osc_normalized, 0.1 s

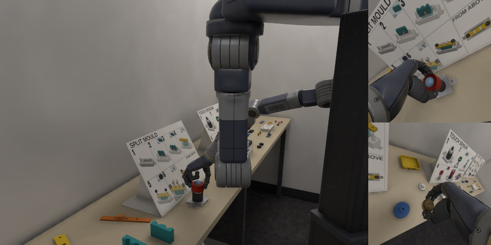R 659 -104 142, 0 0 -100, 100 5 0, 32, tips 15 23 124, 24 69 125, 6 71 125, -10 43 56, -22 42 51. L 451 166 75, 0 0 -100, -61 -79 0, 44, tips 16 -17 124, 24 -76 125, 6 -76 125, -9 -41 57, -21 -40 53. Base. Camera -525 510 580, 93 -28 -23, -28 -96 0

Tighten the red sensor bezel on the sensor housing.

[0.000, 0.000, 0.000, 0.000, 0.000, 0.000, 0.64, 0.000, 0.000, 0.000, 0.000, 0.000, 0.000, 0.000, 0.000, 0.000, 0.000, 0.000, 0.000, 0.000, 0.000, 0.000, -0.001, 0.000, -0.003, 0.008, 0.000, -0.282, 0.39, 0.000, 0.000, 0.000, 0.000, 0.000, 0.000, 0.000, 0.000, 0.000, 0.000, 0.000, 0.000, 0.000, 0.000, 0.000, 0.000, 0.000, 0.000]
